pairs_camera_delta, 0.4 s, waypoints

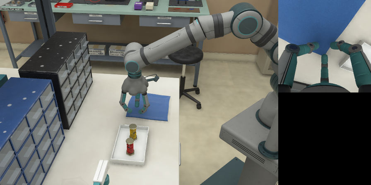R -15 74 1246, 2 82 57, -17 57 -80, 37, tips 0 -29 179, 25 14 179, -24 14 179. Camera 818, -1 -82 -57

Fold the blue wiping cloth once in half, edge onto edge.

position x=+0 y=+17 z=+13 rotation rx=+0.0 ry=-0.1 rz=+0.3 grip=+1 thumb thumb_x=+0 thumb_y=+0 thumb_z=+0 index index_x=+0 index_y=+0 index_z=+0 middle middle_x=+0 middle_y=+0 middle_z=+0
